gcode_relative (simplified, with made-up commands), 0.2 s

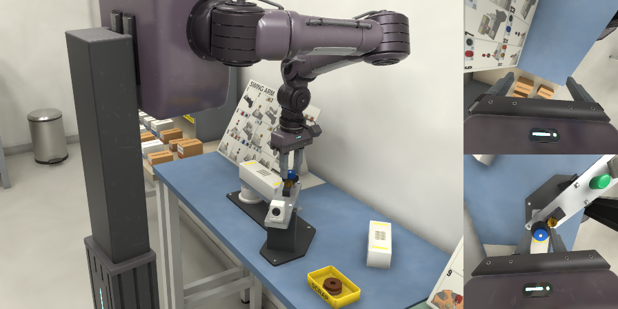R 364 -59 181, 0 0 -100, -100 -4 0, 38. L 418 447 207, -1 0 -100, -97 -24 1, 110. Base. Camera -475 -977 772, 53 75 -40, 82 -58 -1

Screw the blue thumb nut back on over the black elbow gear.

T1 G91 G1 X0.2 Y0.4 Z0.3 A0.0 B0.1 C22.7 S37.9
